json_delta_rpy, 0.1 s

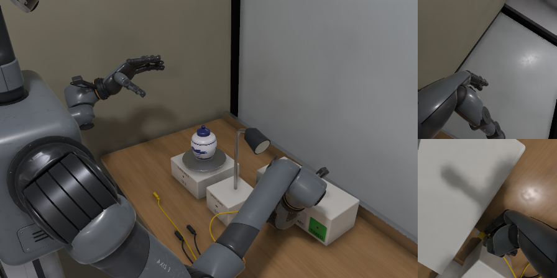R 590 -80 59, 6 94 -35, 3 -35 -94, 0, tips 20 52 118, 25 69 127, 6 67 127, -12 33 68. L 432 279 356, 58 -81 -5, -71 -48 -51, 96, tips 17 13 122, 29 -106 123, 6 -107 125, -18 -107 121. Base. Camera 13 -675 766, 46 72 -52, 83 -55 -2

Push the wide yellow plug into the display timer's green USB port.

{"right": {"position": {"x": 0.6, "y": 0.3, "z": -0.2}, "rotation": {"roll": -0.4, "pitch": -0.7, "yaw": 0.5}}}
